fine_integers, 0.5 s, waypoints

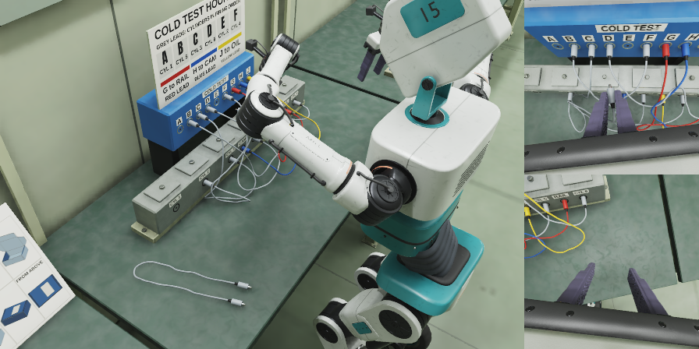R 401 -348 261, 25 -6 -97, -23 -97 0, 64. L 576 78 258, 44 12 -89, 27 -96 0, 14. Base. Camera -230 967 1103, 47 -57 -68, -76 -65 1
40082,-34827,26087,30648,-3616,3962,6436,57581,7763,25803,-29626,-4060,-7234,1373,0,0,0

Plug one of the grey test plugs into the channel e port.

40197,-34763,26083,30630,-3666,3994,6482,66095,5606,22759,-30228,-1776,-7482,0,-1,1,-1
